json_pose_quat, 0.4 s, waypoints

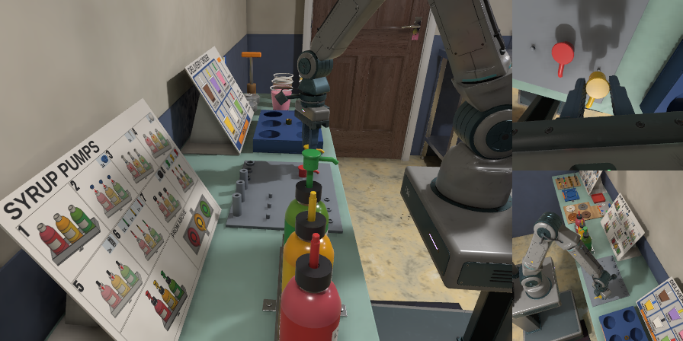R 418 -161 871, 1 -1 -100, 42 -91 1, 29. Camera 471 778 1265, 9 -89 -45, -100 -10 0
{"arm": {"position": [0.418, -0.161, 0.871], "rotation": [0.005, 0.976, 0.216, 0.002], "gripper": 0.029}}

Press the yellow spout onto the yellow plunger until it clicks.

{"arm": {"position": [0.419, -0.114, 0.957], "rotation": [0.001, 0.976, 0.216, 0.001], "gripper": 0.000}}
